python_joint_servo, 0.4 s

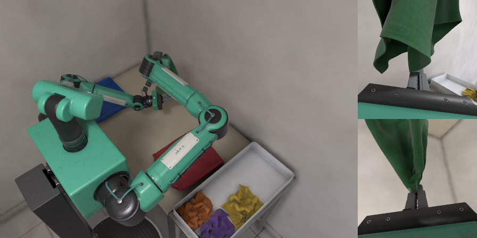R joints 103 0 -89 94 -132 63 -108, 609 245 623, 71 50 -50, -58 82 0, 3. L joints 39 55 -73 94 -113 -33 167, 664 239 318, 80 -58 16, -58 -81 -9, 2. Torso joints 891. Base. Camera -27 -627 1543, 39 47 -79, 76 -64 0
right.servo_j([1.801, 0.005, -1.548, 1.635, -2.311, 1.108, -1.882])
right.gripper.move(0.003)
left.servo_j([0.676, 0.955, -1.270, 1.633, -1.970, -0.576, 2.916])
left.gripper.move(0.002)
torso.move(0.891)
base.move(0.000, 0.000, 0.000)

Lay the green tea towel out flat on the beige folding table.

right.servo_j([1.781, 0.074, -1.560, 1.728, -2.332, 1.090, -1.876])
right.gripper.move(0.006)
left.servo_j([0.666, 1.002, -1.202, 1.687, -1.954, -0.495, 2.638])
left.gripper.move(0.000)
